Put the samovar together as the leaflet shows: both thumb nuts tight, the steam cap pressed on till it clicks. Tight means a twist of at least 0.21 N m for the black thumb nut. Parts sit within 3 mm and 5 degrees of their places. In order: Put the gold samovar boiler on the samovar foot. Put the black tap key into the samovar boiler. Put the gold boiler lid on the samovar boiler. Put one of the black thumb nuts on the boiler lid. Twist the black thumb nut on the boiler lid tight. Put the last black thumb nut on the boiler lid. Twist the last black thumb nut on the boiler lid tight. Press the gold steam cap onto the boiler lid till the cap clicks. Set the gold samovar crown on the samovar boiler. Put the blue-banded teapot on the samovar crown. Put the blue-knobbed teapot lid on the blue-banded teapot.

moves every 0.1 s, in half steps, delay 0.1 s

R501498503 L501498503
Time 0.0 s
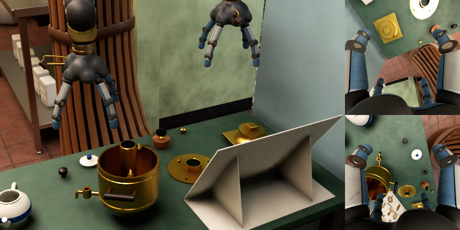C530 R450667555500600500565500576195t500390679i609500679m500609679r391500679e429620654 L556648626500600500435500424195t500610679i610500679m500390679r390500679e517612717

L501500498501504498500
R498498504 L502500492501512498500
L501502485500520496500
L503504479502528492500
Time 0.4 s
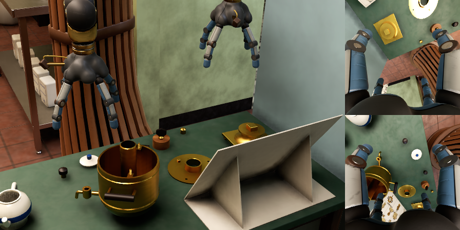C530 R450667555500600500565500576195t500390679i609500679m500609679r391500679e429620654 L556648624501600501431501428195t500610679i610500679m500390679r390500679e517611716

L503504475502534492500
L505504471502534492500
L503506470502534492500
L501504470502534492500
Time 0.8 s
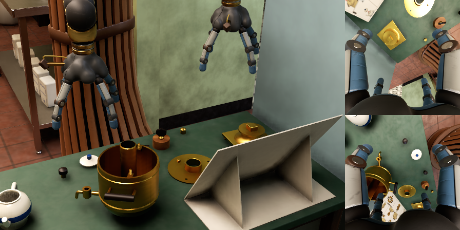C530 R450667555500600500565500576195t500390679i609500679m500609679r391500679e429620654 L557650618508600502415507448195t500610679i610500679m500390679r390500679e519609712

L503502470501534489500
L504504473501534489500
L504506473502534492500
L502504472502534492500
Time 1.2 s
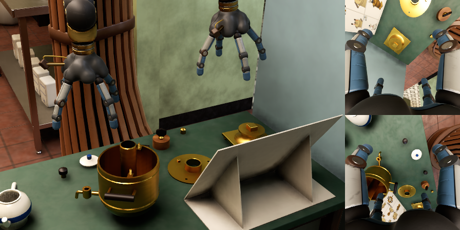C530 R450667555500600500565500576195t500390679i609500679m500609679r391500679e429620654 L558651611515599501405514472195t500610679i610500679m500390679r390500679e520607709

L503504470500534491500
L503504470500534491500
L505502471502534492500
L505504471502534492500
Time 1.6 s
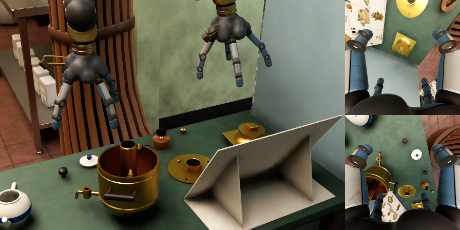C530 R450667555500600500565500576195t500390679i609500679m500609679r391500679e429620654 L559652603521598497402521498195t500610679i610500679m500390679r390500679e522605705

L504504473502534492500
L506504474502534492500
L507504472500534491500
L506504474500534491500
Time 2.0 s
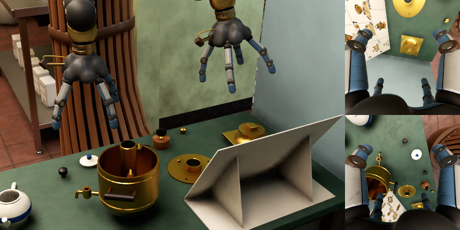C530 R450667555500600500565500576195t500390679i609500679m500609679r391500679e429620654 L561654596526596494407527525195t500610679i610500679m500390679r390500679e523603703

L503504475502534492500
L503504475502534492500
L504504473499534493500
L503506475501534494500
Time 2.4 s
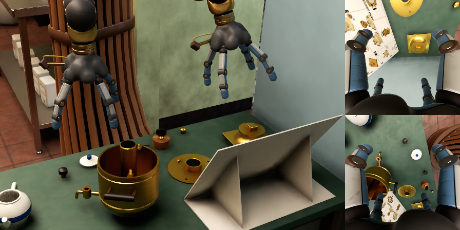C530 R450667555500600500565500576195t500390679i609500679m500609679r391500679e429620654 L562655590529595488418532549195t500610679i610500679m500390679r390500679e525602701

L504506473502534492500
L505506471500534491500
L504504473500534491500
L504504473502534492500
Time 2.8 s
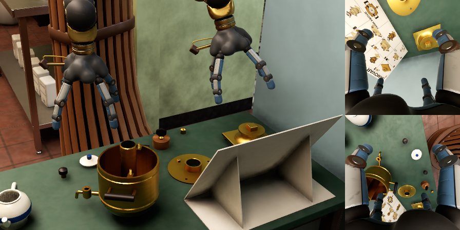C530 R450667555500600500565500576195t500390679i609500679m500609679r391500679e429620654 L563657583531593481436535568195t500610679i610500679m500390679r390500679e527601699

L504504473502534492500
L504504473502534492500
L503502475502532492500
L503502475499534493500
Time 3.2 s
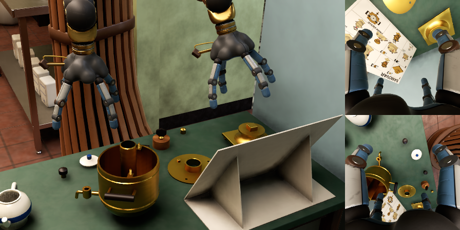C530 R450667555500600500565500576195t500390679i609500679m500609679r391500679e429620654 L564658576532592475459537583195t500610679i610500679m500390679r390500679e529599697

L506502474499534493500
L507506477502534492500
L505506476502534492500
L505504476502534492500
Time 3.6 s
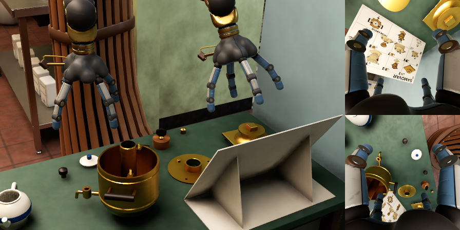C530 R450667555500600500565500576195t500390679i609500679m500609679r391500679e429620654 L565660569530590469484537592195t500610679i610500679m500390679r390500679e531597696

L504502473502534492500
L504502473502534492500
L504502473501534494500
L507502472501534494500
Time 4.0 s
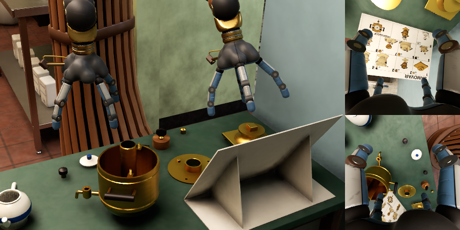C530 R450667555500600500565500576195t500390679i609500679m500609679r391500679e429620654 L566661562527589463511535593195t500610679i610500679m500390679r390500679e534594693

L506504478501530494500
L503500484501522494500
L500500491499512497500
L499496497498506499500
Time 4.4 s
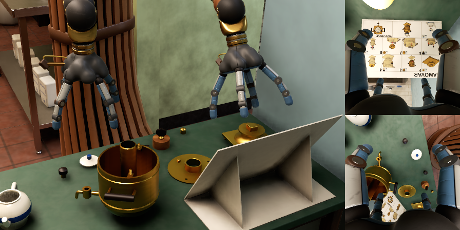C530 R450667555500600500565500576195t500390679i609500679m500609679r391500679e429620654 L567662557523588459531533589195t500610679i610500679m500390679r390500679e536590689

hold
hold
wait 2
L500498504
L499496506
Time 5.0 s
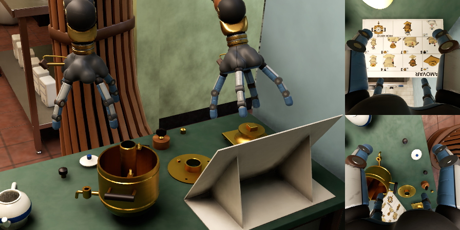C530 R450667555500600500565500576195t500390679i609500679m500609679r391500679e429620654 L567662557522588459532533589195t500610679i610500679m500390679r390500679e536590689

hold
hold
R502496501 L499498506
R506490492 L496498518
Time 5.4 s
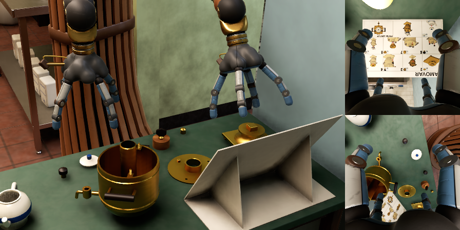C530 R450667555500600500565500576195t500390679i609500679m500609679r391500679e429620654 L567662557522588459532533589195t500610679i610500679m500390679r390500679e536590690

R513480482500502500500 L493500537
R521468470500504500500 L490504557
R527460462499504502500 L488506572
R530460457499506502500 L482508578
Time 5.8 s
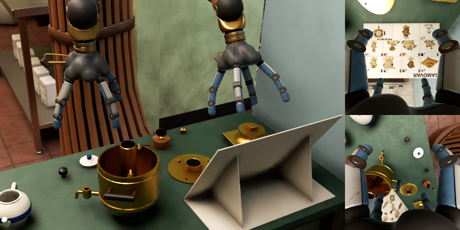C530 R452663550500600501566499575195t500390679i609500679m500609679r391500679e436619650 L565662564522588458532533588195t500610679i610500679m500390679r390500679e536596697

R531466453 L481506577
R533472449498506499500 L479506576
R536476448498508499500 L481506577
R539482448499508502500 L483506576
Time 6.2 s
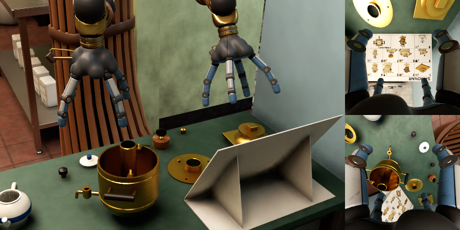C530 R459656539500600501569499572195t500390679i609500679m500609679r391500679e449614639 L561664580522588458532534588195t500610679i610500679m500390679r390500679e530607713

R538484449499506502500 L485506573
R532488460497506501500e542472463 L487504558
R523492471 L490502544
R513496486497502501500 L495500524503498499500
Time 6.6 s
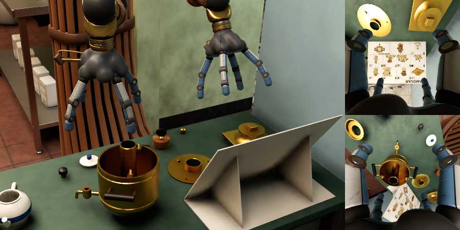C530 R467653528500600501573499568195t500390679i609500679m500609679r391500679e460608628 L558665595522588458532534588195t500610679i610500679m500390679r390500679e523614727

L497500510
hold
hold
L501498503
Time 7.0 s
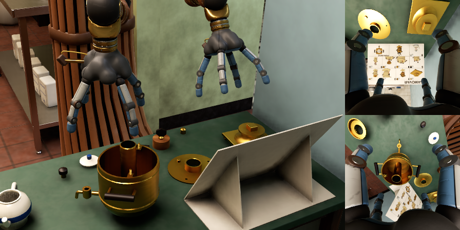C530 R469653526499600500574500568195t500390679i609500679m500609679r391500679e461606627 L558665598523588459532533589195t500610679i610500679m500390679r390500679e521615729

hold
hold
R499496506
hold
hold
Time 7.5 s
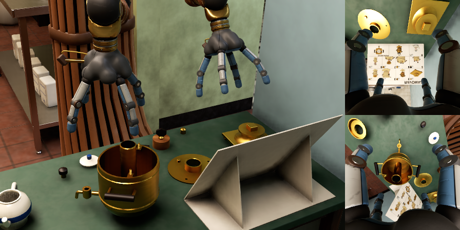C530 R469653526499600500574500568195t500390679i609500679m500609679r391500679e461607627 L558665598523589459532533589195t500610679i610500679m500390679r390500679e521615729

hold
R506502501 L497500516
R512508497500502500500 L492502534498500499500
R518514491500504500500 L490504553
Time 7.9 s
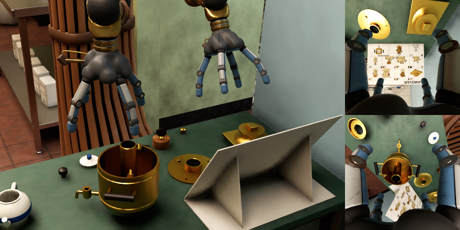C530 R469653526499600500574500568195t500390679i609500679m500609679r391500679e461607627 L558665599523589459532533589195t500610679i610500679m500390679r390500679e521615730

R522520486498504499500 L488506563496500498500
R527522486498504499500 L486508566
R526522488498504499500 L486508566498498499500
R525524490498504499500 L485508568498498499500
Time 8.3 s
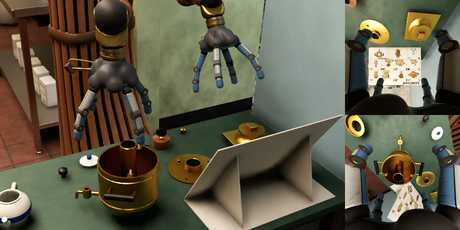C530 R474658523500600501576500565195t500390679i609500679m500609679r391500679e464605625 L555667611523587457532534588195t500610679i610500679m500390679r390500679e511619741

R522526491498504499500 L485508568496498498500
R519526493498504499500 L487508569
R513526495 L489510570498498499500
R511528496 L488514567498498499500
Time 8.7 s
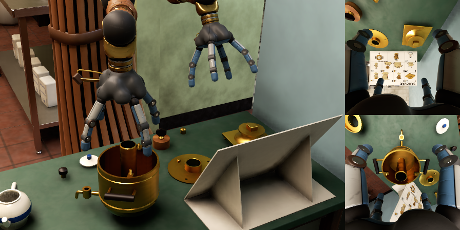C530 R479664520500600500578500563195t500390679i609500679m500609679r391500679e465603623 L552668626524586456532536588195t500610679i610500679m500390679r390500679e498620754

R510530498 L484516566496498498500
R506532501 L485520564e437490543
R504534502 L486524562497498496500
R501538503 L487528560
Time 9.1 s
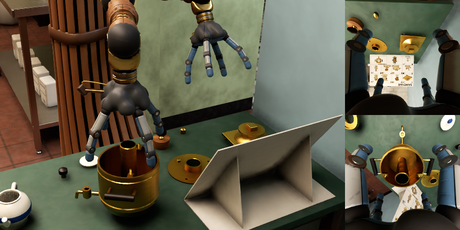C530 R481671519500600500578500563195t500390679i609500679m500609679r391500679e465603622 L549672640525585454531538587195t500610679i610500679m500390679r390500679e484619765

R499538502e504498497 L487532560496498498500
R499538502 L487532558496498498500
R502536501 L489534559497496496500
R502536501 L487534558497496496500
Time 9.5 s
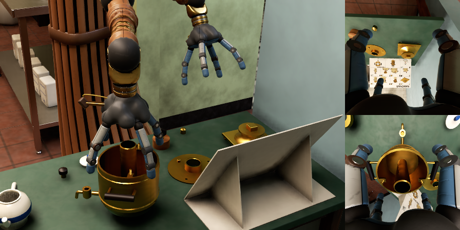C530 R481680519500600500578500563195t500390679i609500679m500609679r391500679e465602621 L546679653527584452531539587195t500610679i610500679m500390679r390500679e472615775

R501534503 L484532557496498498500
R500528504 L487526545496498498500
R499520502 L491520533
R499510502 L496510518
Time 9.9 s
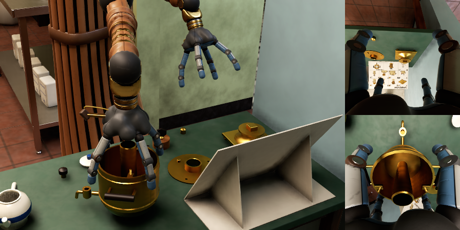C530 R481688519500600500578500563195t500390679i609500679m500609679r391500679e464602620 L544686664529582451530541586195t500610679i610500679m500390679r390500679e464611783

hold
hold
hold
Rt500503500i498500500m500498500r503500500
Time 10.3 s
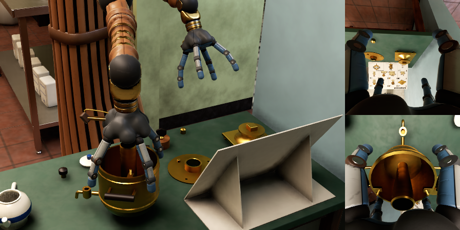C530 R481690518500600500578500563195t500390679i609500679m500609679r391500679e464602620 L543687666529582451530541586195t500610679i610500679m500390679r390500679e463611784

Rt500505500i495500500m500495500r505500500
hold
Rt500504500i496500500m500496500r504500500
Rt500503500i496500500m500496500r504500500
Rt500503500i496500500m500496500r504500500
Rt500502500i496500500m500496500r504500500
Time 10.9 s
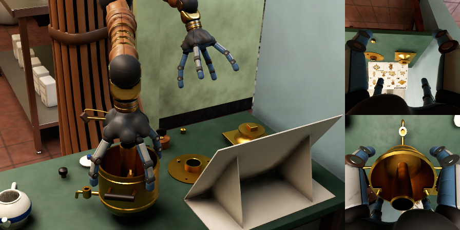C530 R481690518500600500578500563185t500398679i602500679m500602679r398500679e464602620 L543687666529582451530541586195t500610679i610500679m500390679r390500679e463611784

Rt500503500i496500500m500496500r504500500
Rt500503500i496500500m500496500r504500500
Rt500503500i496500500m500496500r504500500
Rt500503500i496500500m500496500r504500500
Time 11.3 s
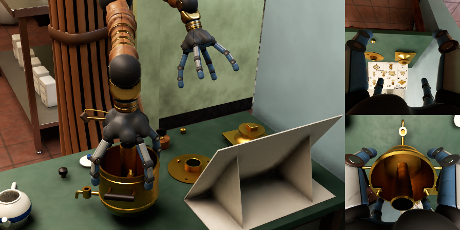C530 R481690518500600500578500563175t500402679i596500679m500596679r404500679e464602620 L543687666529582451530541586195t500610679i610500679m500390679r390500679e463611784

Rt500503500i496500500m500496500r504500500
Rt500503500i496500500m500496500r504500500
Rt500503500i496500500m500502500r499500500
Rt500503500i496500500m500502500
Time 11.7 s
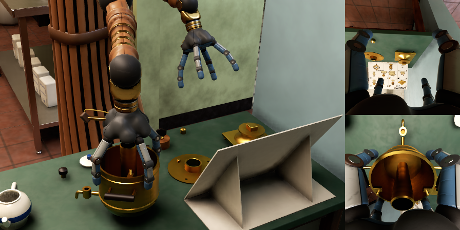C530 R481690518500600500578500563168t500406679i591500679m500593679r407500679e464602620 L544687666529582451530541586195t500610679i610500679m500390679r390500679e463611784

Rt500504500i496500500
Ri496500500
Rt500503500i501500500r499500500
Rt500502500
Rt500502500
hold
Rt500503500i492500500m500492501r508500501
Rt500514501i475500501m500475502r525500502
Rt500525500i461500498m500460500r539500500
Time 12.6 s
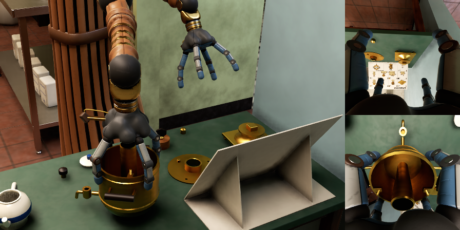C530 R481690518500600500578500563163t500412679i589500679m500594679r406500679e464602620 L543687666529582451530541586195t500610679i610500679m500390679r390500679e463611784

Rt500527499i458500497m500458499r542500499
hold
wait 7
R500488500
R499482502
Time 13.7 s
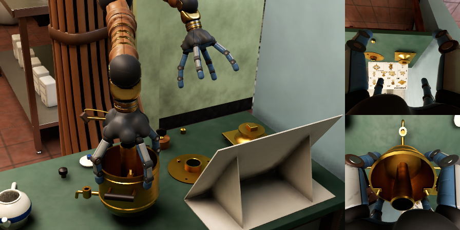C530 R481690518500600500578500563158t500414679i587500679m500592680r409500680e464602620 L543687666529582451530541586195t500610679i610500679m500390679r390500679e463611784

R500474500
R502468501
R501466503 L499498506
R500460504
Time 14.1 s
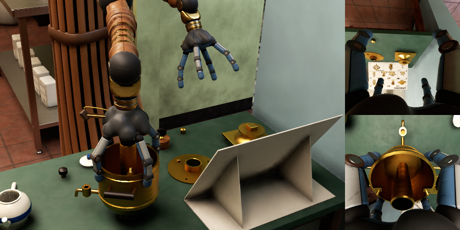C530 R481687518500600500578500563158t500414679i587500679m500592680r409500680e464603621 L544687666529582451530541586195t500610679i610500679m500390679r390500679e463611784

R501466503
hold
hold
R499488502
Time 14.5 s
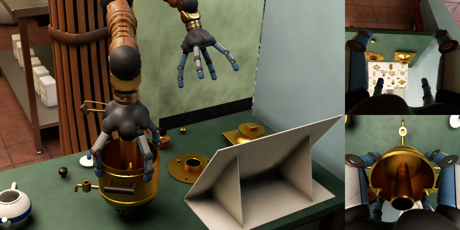C530 R481684518500600500578500563158t500414679i587500679m500592680r409500680e464603621 L544687666529582451530541586195t500610679i610500679m500390679r390500679e463610785

R500484504500502500500
R505474513
R514462522500504500500
R526448533500506500500
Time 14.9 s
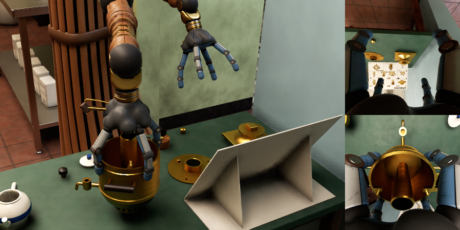C530 R482682519500600500579500562158t500413679i587500679m500591680r409500680e464603622 L544687666529582451530541586195t500610679i610500679m500390679r390500679e463610784

R534436541501508498500e517506530
R538434545501508498500e518504531
R539440548500510500500e515504529
R545452550502514501500e516502527
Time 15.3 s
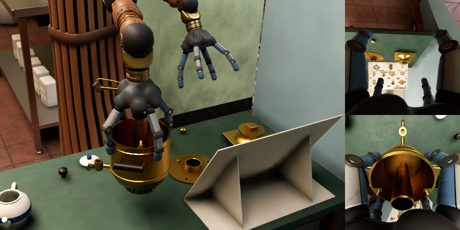C530 R490671528500600499582500557158t500414679i587500679m500591680r409500680e466605629 L544687666529582451530541586195t500610679i610500679m500390679r390500679e463611785

R551464551502516501500e516502526
R554476553503518499500e516502527
R555482556501520498500i459499497m501459499r541500499e515502529
R556484558500520500500e514500531
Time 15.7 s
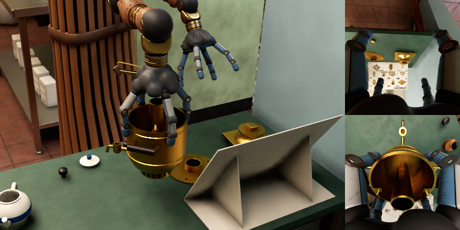C530 R501666538500600500589500545158t500414679i587500679m500591680r409500680e468607637 L544687666529582451530541586195t500610679i610500679m500390679r390500679e463611784

R555482557500518500500e515500529
R555480556501518498500e516500527
R555482556503520499500e516498526
R555482556502520501500e516496526
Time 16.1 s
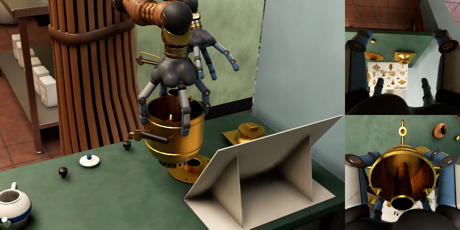C530 R514665550500600500595500531158t500413679i587499679m500591680r409500680e470608644 L544687666529582451530541586195t500610679i610500679m500390679r390500679e463611784

R555482556500518500500e516496526
R557482556501518498500e518494527
R555482557501518498500e519494525
R553482556500518500500r540499499e519492525
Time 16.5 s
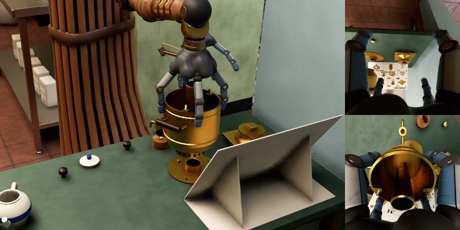C530 R526664562500600500599500516158t500413679i587499679m501591680r409500680e473608651 L544687666529582451530541586195t500610679i610500679m500390679r390500679e463611784

R553480556500520500500e522492524
R554480555501520498500e524490523
R554480555501518498500e524490523
R555484556500516500500e525486523
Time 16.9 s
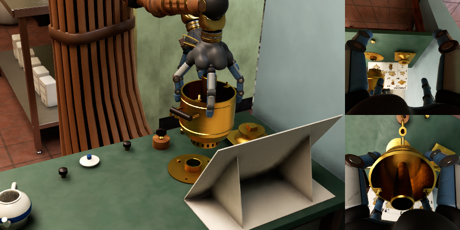C530 R539662573500600500600500500158t500413679i587499679m500591680r409499680e476607657 L544687666529582451530541586195t500610679i610500679m500390679r390500679e463611784

R557488556500516500500e527484522
R560490555501514498500e530484521
R559492553501514498500e531484519
R556490554500514500500e531482519
